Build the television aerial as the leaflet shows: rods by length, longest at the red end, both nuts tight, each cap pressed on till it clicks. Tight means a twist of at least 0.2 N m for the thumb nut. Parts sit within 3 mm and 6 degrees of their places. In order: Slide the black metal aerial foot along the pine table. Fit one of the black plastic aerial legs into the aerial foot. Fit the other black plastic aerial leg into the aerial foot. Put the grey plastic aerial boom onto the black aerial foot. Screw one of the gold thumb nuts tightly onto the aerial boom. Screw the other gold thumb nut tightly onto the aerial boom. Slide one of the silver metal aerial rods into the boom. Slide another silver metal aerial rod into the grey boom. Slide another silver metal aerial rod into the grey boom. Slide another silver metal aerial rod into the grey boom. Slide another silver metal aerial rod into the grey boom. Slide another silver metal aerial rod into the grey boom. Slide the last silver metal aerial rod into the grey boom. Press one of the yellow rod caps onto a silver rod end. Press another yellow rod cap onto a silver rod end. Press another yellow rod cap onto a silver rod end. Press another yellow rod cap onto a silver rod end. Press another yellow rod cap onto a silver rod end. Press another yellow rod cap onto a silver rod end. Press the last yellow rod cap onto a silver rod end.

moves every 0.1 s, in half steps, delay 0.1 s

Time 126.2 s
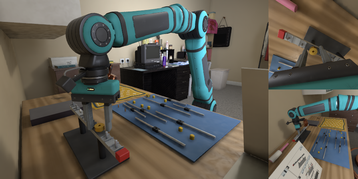C515 R473551337499600499401500517041

R502498501500414500500
R502498501498412501500
R502496501498412501500
R502496501498410501500
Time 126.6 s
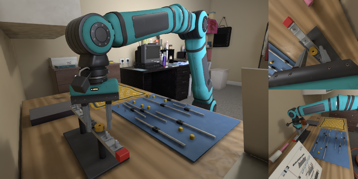C515 R473551337500600499403500475041

R502496501500410500500
R502498499500410500500
R502498499500410500500
R502498499498412501500
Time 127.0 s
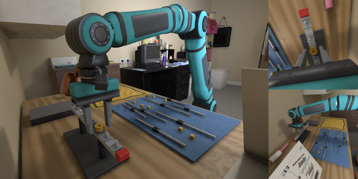C515 R473551337501600499425500434041

R502496501498412501500
R502496501498412501500
R501496502501410502500
R501498502501410502500
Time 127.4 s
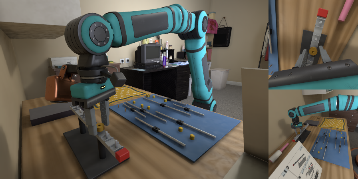C515 R473551336501600499462499408041

R501498502500410500500
R502498501500410500500
R502498501498410501500
R502498501498410501500
